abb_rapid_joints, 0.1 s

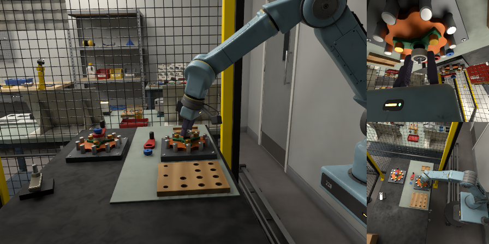R joints -8 34 -21 94 -1 42 2, 643 -90 68, 27 -15 -95, 48 88 0, 30. Torso joints 587. Base. Camera 683 694 318, -5 -96 -27, -100 6 -3
MoveAbsJ [-7.8,34.4,-21.4,94.2,-1.1,42.3,2.1], vmax, fine, tool0;
g_MoveTo 30.4;
Set_torso [587.1];
Set_base [0.0,0.0,0.0];

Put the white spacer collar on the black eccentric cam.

MoveAbsJ [-7.7,34.7,-21.3,94.5,-0.8,41.6,2.2], vmax, fine, tool0;
g_MoveTo 0.2;
Set_base [0.0,0.2,0.0];
